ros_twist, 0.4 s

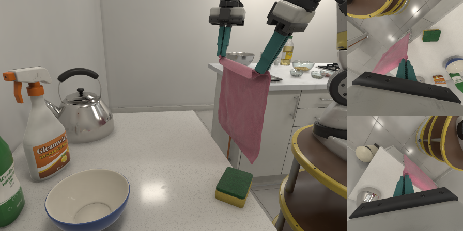R 484 -302 1182, 12 17 -98, -81 58 0, 4. L 481 -36 1182, 22 -30 -93, 81 59 0, 4. Camera 791 474 1278, -17 -91 -38, -98 17 3

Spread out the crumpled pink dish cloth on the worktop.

right_twist: {linear: {x: -0.017, y: -0.002, z: -0.008}, angular: {x: 0.00, y: 0.02, z: 0.03}}
right_gripper: {position: 0.000}
left_twist: {linear: {x: -0.016, y: 0.001, z: -0.007}, angular: {x: 0.01, y: 0.00, z: -0.04}}
left_gripper: {position: 0.005}
